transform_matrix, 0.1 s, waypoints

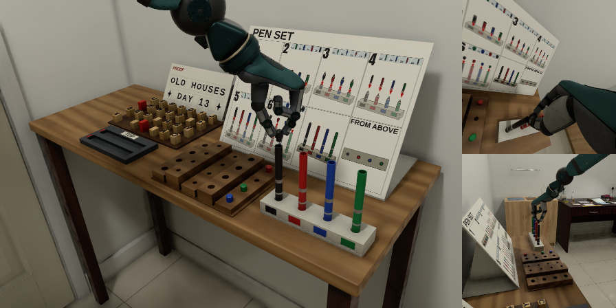R 657 -202 971, 0 0 -100, 94 -34 0, 1, tips 16 37 123, 17 60 124, 7 45 63. Camera 322 -692 1257, 39 78 -48, 88 -48 -7
matrix: 0.340 0.940 0.003 0.657 0.940 -0.340 -0.004 -0.202 -0.003 0.004 -1.000 0.971; gripper: 0.001; thumb: 0.016 0.037 0.123; index: 0.017 0.060 0.124; middle: 0.007 0.045 0.063

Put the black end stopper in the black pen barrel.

matrix: 0.338 0.941 0.004 0.657 0.941 -0.338 -0.003 -0.201 -0.002 0.005 -1.000 0.965; gripper: 0.000; thumb: 0.018 0.046 0.120; index: 0.018 0.051 0.121
